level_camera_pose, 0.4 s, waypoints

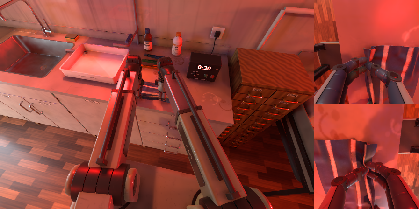R 35 691 536, -1 100 -3, -21 -3 -98, 0, tips 0 -6 144, 12 7 146, -12 6 146. L -111 691 552, 0 100 -3, 28 3 96, 0, tips 0 6 144, 12 -7 146, -12 -7 146. Camera 1615, 0 82 57, 100 0 0
R509673384499600497479497402000t500500500i500500500m500500500 L472673388500600497528503596000t500500500i500500500m500500500

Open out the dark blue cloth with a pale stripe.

R508673381499600497479497402000t500504498i500497499m500497499 L471673384500600497528503596000t500496499i500504498m500504499
